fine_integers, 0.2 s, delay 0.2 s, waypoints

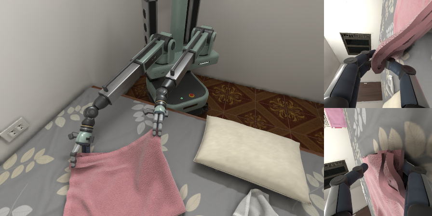R 618 -836 50, 74 -46 -49, -42 26 -87, 46, tips 0 -31 145, 12 32 147, -12 32 147. L 686 -466 174, 88 -47 -7, -6 4 -100, 6, tips 0 14 146, 12 -9 148, -12 -7 148. Camera 1068 -612 775, -63 28 -73, 39 92 1
61794,-83617,5030,-11437,20591,-12085,4611,0,-3109,14547,1152,3212,14698,-1151,3213,14675,68579,-46564,17407,-9761,16235,-15085,551,0,1423,14627,1151,-930,14797,-1152,-745,14769

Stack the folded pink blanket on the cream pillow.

61377,-83385,4392,-11437,20590,-12083,2654,0,-2173,14545,1152,2111,14698,-1152,2197,14680,68579,-46615,17412,-9788,16272,-15067,0,0,437,14227,1151,10,14410,-1152,31,14441
